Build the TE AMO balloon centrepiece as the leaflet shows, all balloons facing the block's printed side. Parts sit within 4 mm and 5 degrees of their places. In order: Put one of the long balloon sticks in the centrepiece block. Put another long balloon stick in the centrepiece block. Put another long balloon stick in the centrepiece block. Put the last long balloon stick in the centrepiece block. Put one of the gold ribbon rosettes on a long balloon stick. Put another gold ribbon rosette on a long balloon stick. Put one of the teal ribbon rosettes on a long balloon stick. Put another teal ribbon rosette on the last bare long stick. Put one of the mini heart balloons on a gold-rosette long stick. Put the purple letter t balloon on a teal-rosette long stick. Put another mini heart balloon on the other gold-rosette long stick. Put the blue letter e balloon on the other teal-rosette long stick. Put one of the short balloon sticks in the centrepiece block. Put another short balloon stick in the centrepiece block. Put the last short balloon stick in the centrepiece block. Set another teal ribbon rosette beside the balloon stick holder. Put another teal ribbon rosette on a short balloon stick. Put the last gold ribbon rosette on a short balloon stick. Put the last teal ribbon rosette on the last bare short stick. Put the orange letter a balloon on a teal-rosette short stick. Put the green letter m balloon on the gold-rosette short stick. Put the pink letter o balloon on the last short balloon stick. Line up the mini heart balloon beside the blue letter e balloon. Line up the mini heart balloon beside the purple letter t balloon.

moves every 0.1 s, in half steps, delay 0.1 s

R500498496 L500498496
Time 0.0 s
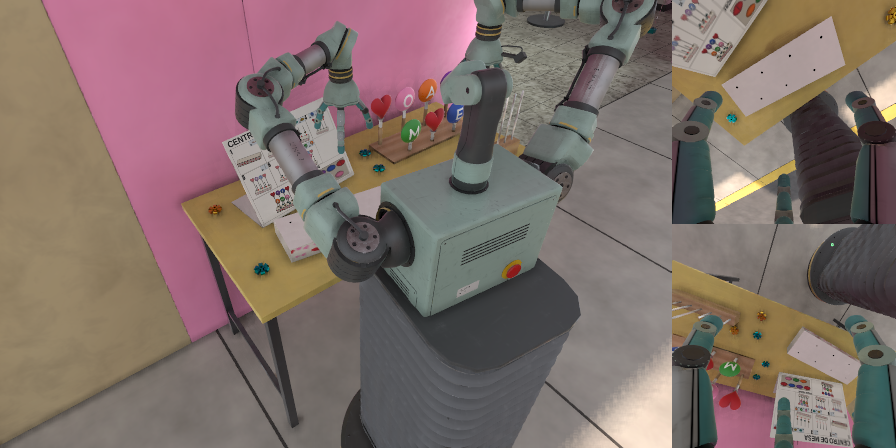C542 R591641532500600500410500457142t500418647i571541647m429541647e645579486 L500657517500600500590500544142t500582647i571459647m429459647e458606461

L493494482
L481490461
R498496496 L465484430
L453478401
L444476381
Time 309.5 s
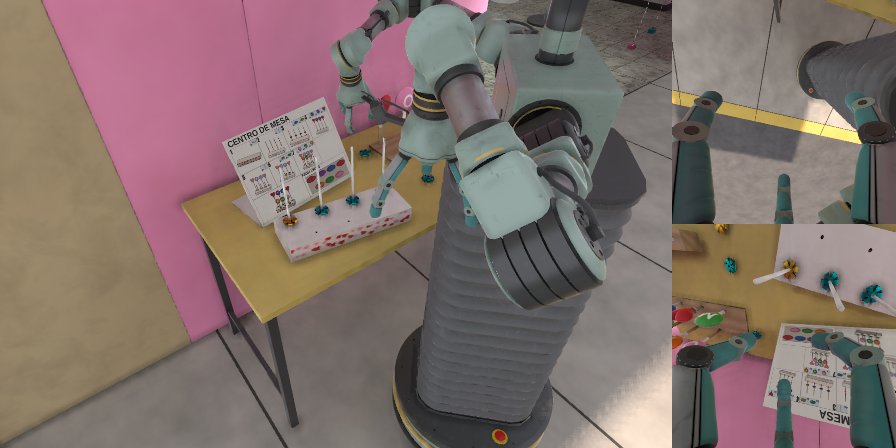C542 R512670559509596527402513487071t500456646i538522647m462522646e554592586 L530613388500600500520500598142t500582647i571459647m429459647e549584328

R541530632486506505500t500497500i503502500m497501500
R541530632486506505500
R543530633488504507500t500498500i502502500m497502500
R545528631488504507500
R547520631488504507500t500498500i502501500m498501500
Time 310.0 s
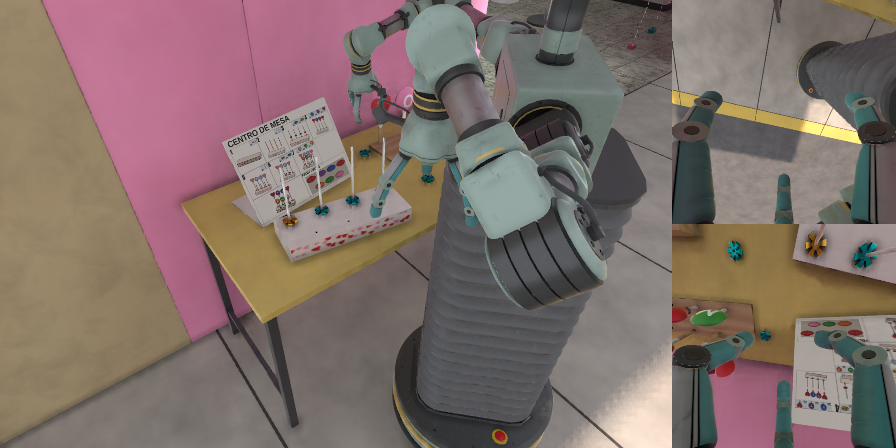C542 R519677585506598517401508490078t500453646i541524647m459524646e578602600 L531613388500600500520500598142t500582647i571459647m429459647e549584328

R547514631488504505500
R549510633488504505500
R549510633488504505500
R549510633490504505500
R549510633490504505500
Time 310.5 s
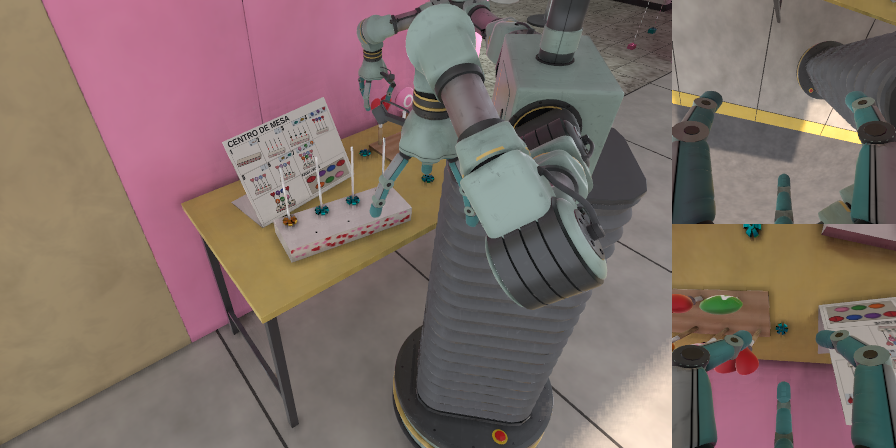C542 R529680612503600508400504492081t500451646i542524647m458524646e595608604 L531613388500600500520500598142t500582647i571459647m429459647e549584328

R547510631492504505500
R545510629492504505500
R542512616494502504500
R534512598494502504500
R527510568
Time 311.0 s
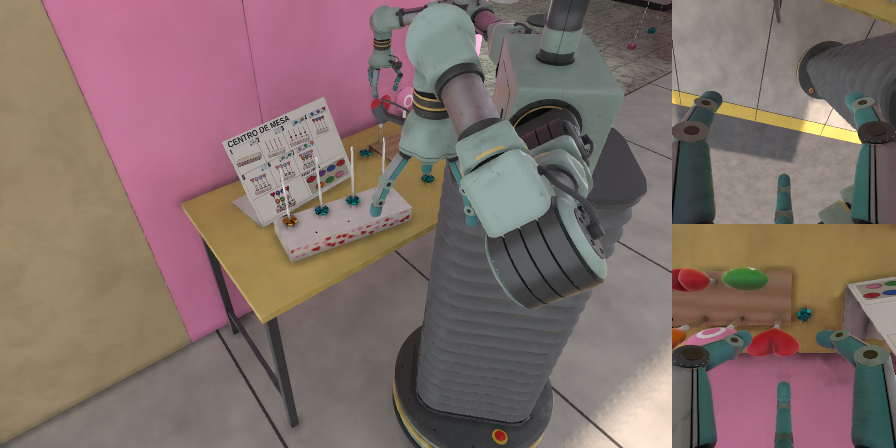C542 R538683638501600501400501494081t500451646i542524647m458524646e599610605 L531613389500600500520500598142t500582647i571459647m429459647e549584328

R516504537
hold
hold
hold
hold
hold
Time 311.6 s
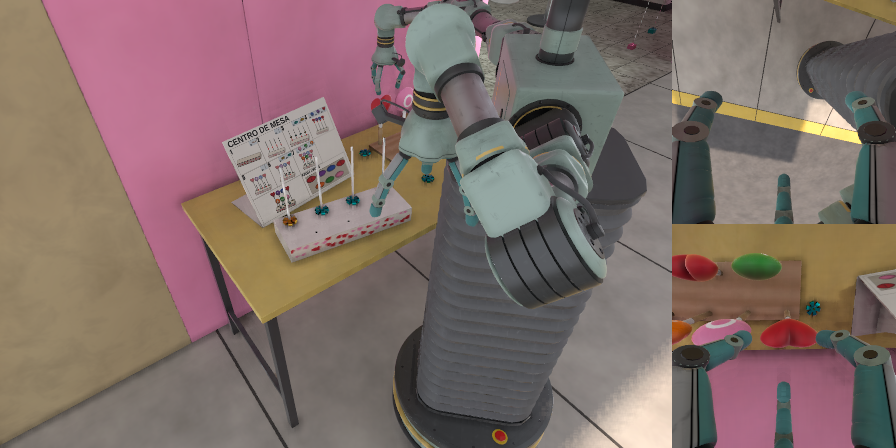C542 R540684645500600500400500495081t500451646i542524647m458524646e597612605 L531613388500600500520500598142t500582647i571459647m429459647e549584328

hold
hold
R500496496
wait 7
R500514494
R497530490500498498500
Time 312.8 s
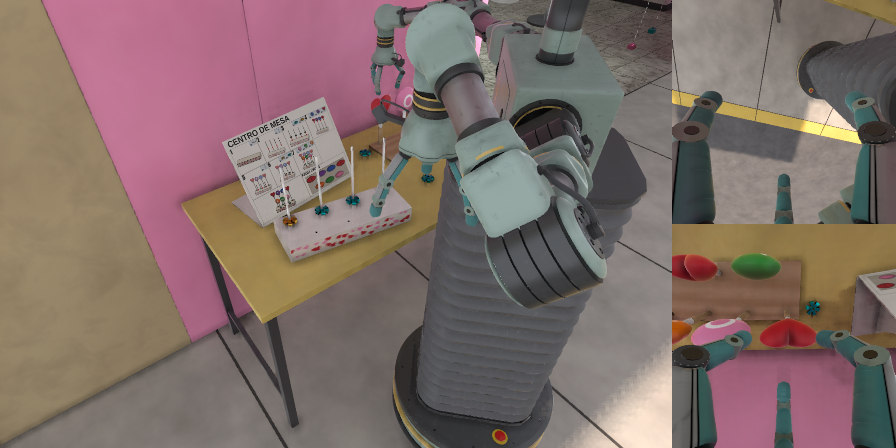C542 R540684645500600500400500495081t500451646i542524647m458524646e597612605 L531613389500600500520500598142t500582647i571459647m429459647e549584328

R497546486
R497552488e482512495
R499552490
R502550494
R504548496
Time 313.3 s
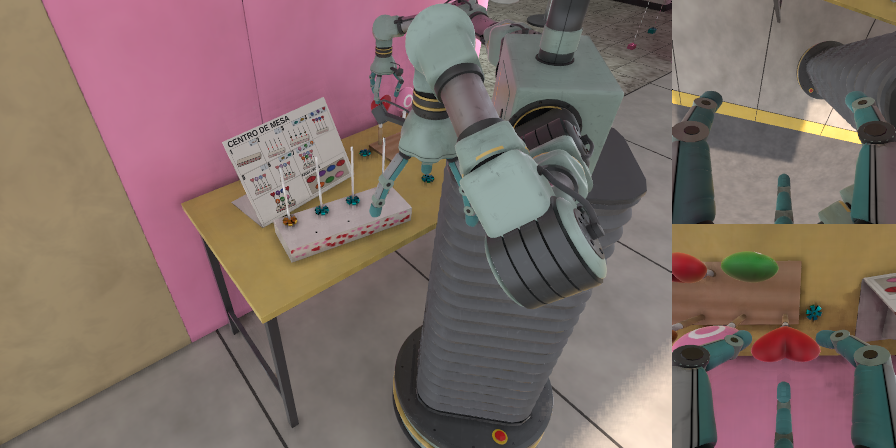C542 R539693643501600500400501494081t500451646i542524647m458524646e594614604 L530613388500600500520500598142t500582647i571459647m429459647e549584328

R504544498
R504530500
hold
hold
Rt500504500i496498500m504498500
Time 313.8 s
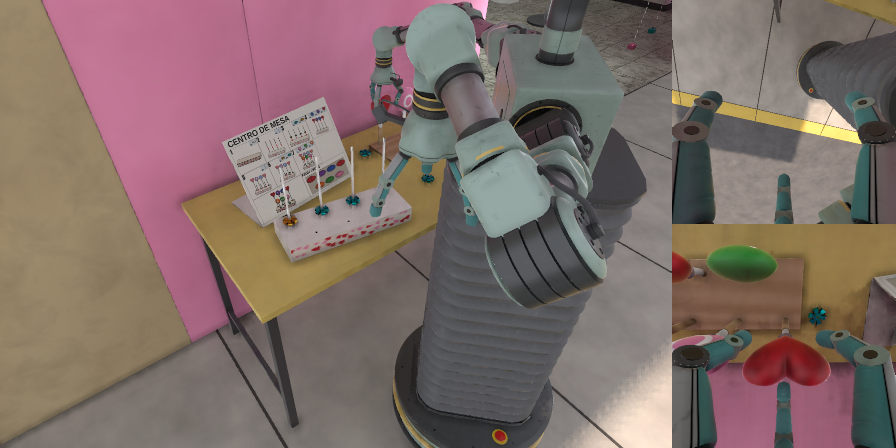C542 R539702643501600500400501494081t500451646i542524647m458524646e592617604 L531613389500600500520500598142t500582647i571459647m429459647e549584328

Rt500505500m505498500
Ri496497500
Rt500505500i496497500m504498500
Rt500504500i496497500m504497500
Rt500504500i496498500m504497500
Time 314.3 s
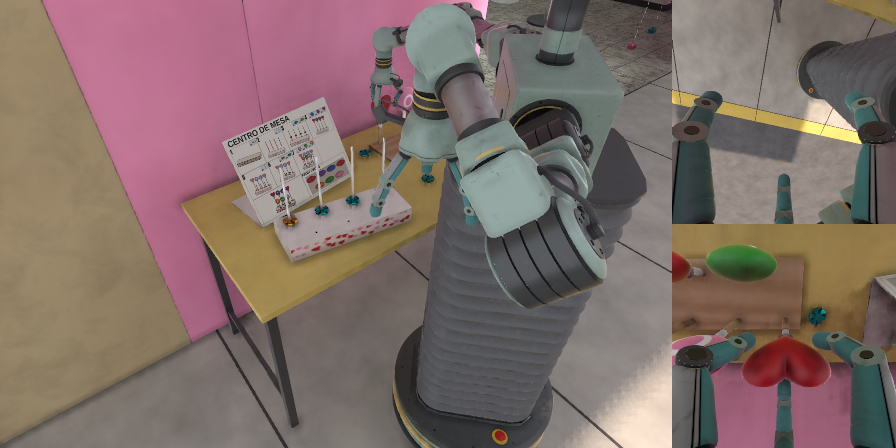C542 R539702643501600500400501494070t500457646i537521647m463522646e592617604 L531613388500600500520500598142t500582647i571459647m429459647e549584328

Rt500504500i495498500m504498500
Rt500504500i495498500m504498500
Rt500504500i495498500m504498500
Rt500504500i496497500m504498500
Rt500504500i496497500m504498500
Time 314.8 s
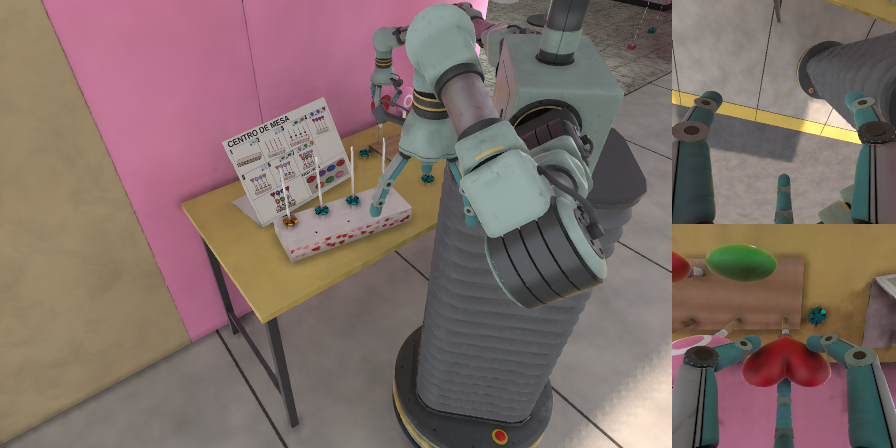C542 R539702643501600500400501494058t500463646i532519647m468519646e592617604 L531613388500600500520500598142t500582647i571459647m429459647e549584328

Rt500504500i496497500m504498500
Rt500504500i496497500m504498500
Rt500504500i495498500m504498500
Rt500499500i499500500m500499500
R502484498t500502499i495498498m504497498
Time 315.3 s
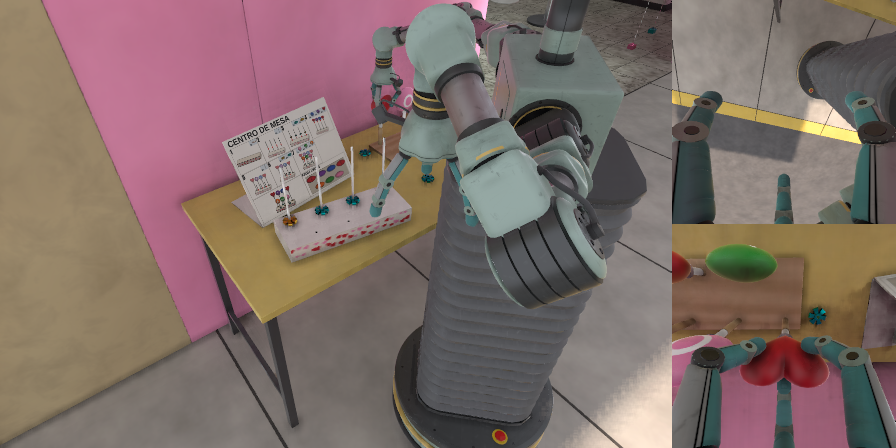C542 R539702643501600500400501494047t500468646i527515647m472517647e592617604 L531613388500600500520500598142t500582647i571459647m429459647e549584328

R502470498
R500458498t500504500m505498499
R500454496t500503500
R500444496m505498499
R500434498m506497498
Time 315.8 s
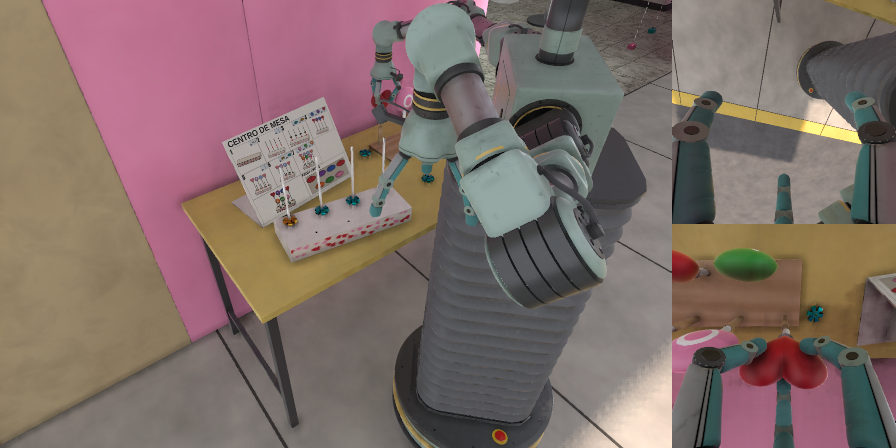C542 R539696643501600500400500494044t500470646i525514646m473516646e594615604 L531613389500600500520500598142t500582647i571459647m429459647e549584328

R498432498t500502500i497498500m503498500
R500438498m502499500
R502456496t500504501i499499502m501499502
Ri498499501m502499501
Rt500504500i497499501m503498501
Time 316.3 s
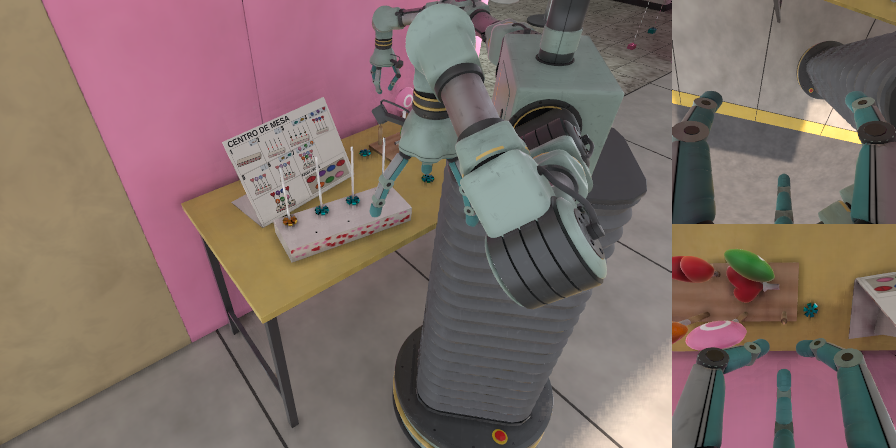C542 R539685643500600500400500494036t500473647i521512646m477513646e596612605 L531613388500600500520500598142t500582647i571459647m429459647e549584328

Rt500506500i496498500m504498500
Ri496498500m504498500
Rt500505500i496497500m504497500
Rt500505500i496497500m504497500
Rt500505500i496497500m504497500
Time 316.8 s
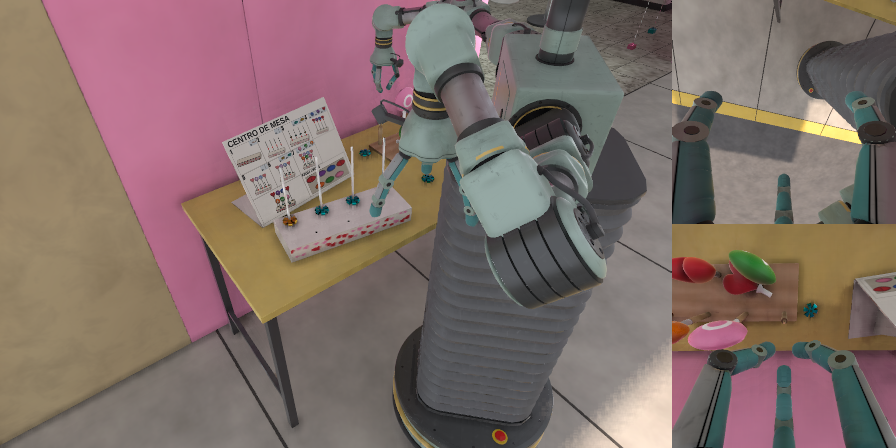C542 R539684643501600500400501494023t500481647i516509647m482510647e597611605 L531613389500600500520500598142t500582647i571459647m429459647e549584328

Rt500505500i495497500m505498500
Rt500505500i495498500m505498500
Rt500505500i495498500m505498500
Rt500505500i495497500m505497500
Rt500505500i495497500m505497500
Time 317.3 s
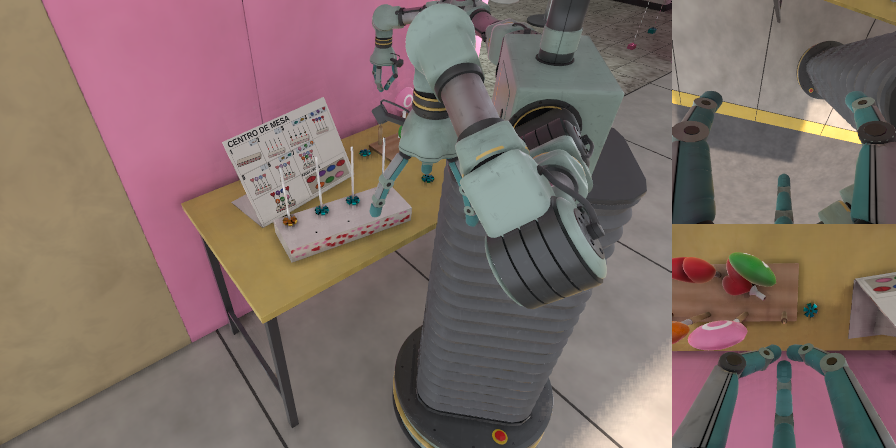C542 R539684643501600500400501494008t500488647i510506647m489507647e597611605 L531613388500600500520500598142t500582647i571459647m429459647e549584328

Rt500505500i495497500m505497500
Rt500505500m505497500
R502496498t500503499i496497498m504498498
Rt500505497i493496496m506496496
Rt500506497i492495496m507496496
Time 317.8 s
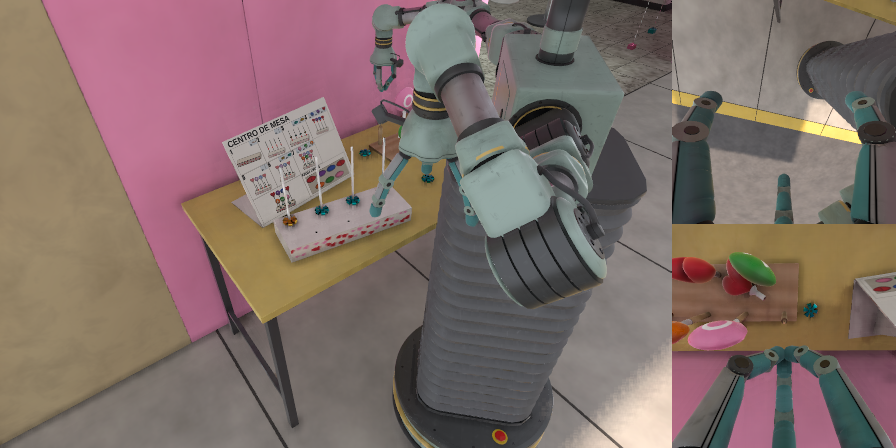C542 R539684643501600500400501494000t500493647i506504648m493504647e597611605 L531613388500600500520500598142t500582647i571459647m429459647e549584328

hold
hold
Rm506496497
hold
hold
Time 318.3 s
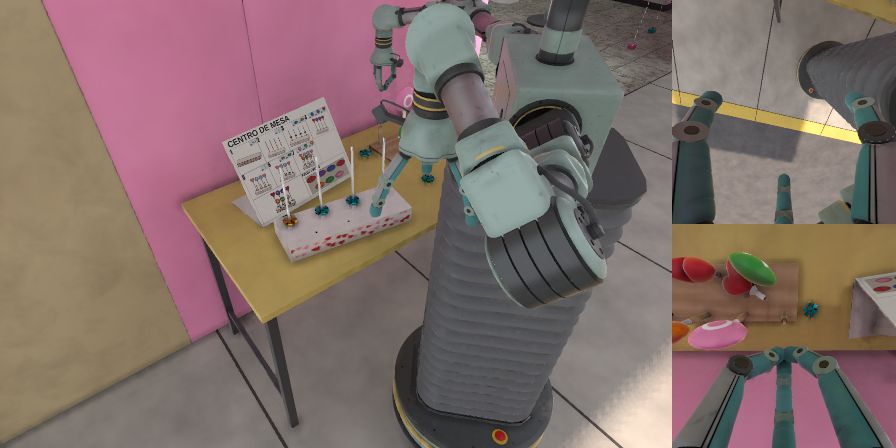C542 R539684643501600500400501494000t500493647i506504648m493504647e596611605 L531613388500600500520500598142t500582647i571459647m429459647e549584328

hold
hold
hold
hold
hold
